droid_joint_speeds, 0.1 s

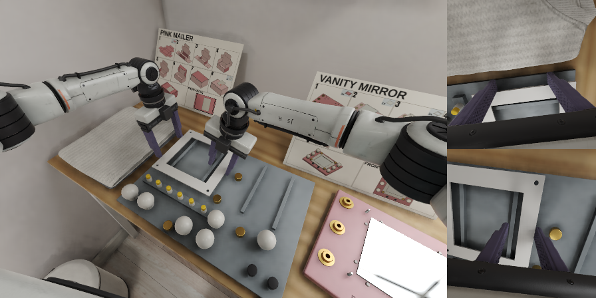R joints 84 -5 -96 60 -91 70 81, 514 118 38, 6 21 -98, -27 -94 -21, 52. L joints 80 41 -87 64 89 -83 -83, 569 317 33, -2 -7 -100, 96 -27 0, 100. Torso joints 303. Base. Camera 148 19 513, 67 16 -73, 23 -97 0

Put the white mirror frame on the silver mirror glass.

[0.07, 0.02, 0.04, 0.04, 0.03, 0.06, 0.02, 0.61, 0.06, 0.01, -0.01, 0.02, 0.03, -0.05, 0.01, 0.22, -0.005, 0.000, 0.000, 0.00]
